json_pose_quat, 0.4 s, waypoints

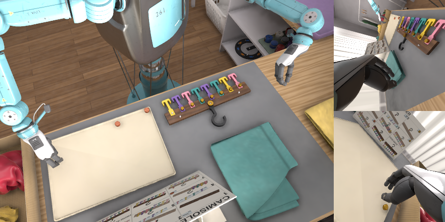R 126 -661 63, 0 0 -100, 94 -34 0, 20, tips 14 29 124, 24 64 126, 7 65 125. L 634 96 147, 44 -26 -86, 34 93 -11, 10, tips 15 -34 124, 21 -59 125, 4 -59 125. Base. Camera 651 -587 880, -34 35 -87, 77 63 -5
{"right": {"position": [0.126, -0.661, 0.063], "rotation": [0.000, -0.820, -0.573, -0.003], "gripper": 0.020, "thumb": [0.014, 0.029, 0.124], "index": [0.024, 0.064, 0.126], "middle": [0.007, 0.065, 0.125]}, "left": {"position": [0.634, 0.096, 0.147], "rotation": [0.246, 0.154, 0.952, -0.095], "gripper": 0.010, "thumb": [0.015, -0.034, 0.124], "index": [0.021, -0.059, 0.125], "middle": [0.004, -0.059, 0.125]}, "base": [0.000, 0.000, 0.000]}

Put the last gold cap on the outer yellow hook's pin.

{"right": {"position": [0.093, -0.691, 0.042], "rotation": [0.001, -0.801, -0.599, -0.001], "thumb": [0.015, 0.030, 0.124], "middle": [0.007, 0.064, 0.125]}}
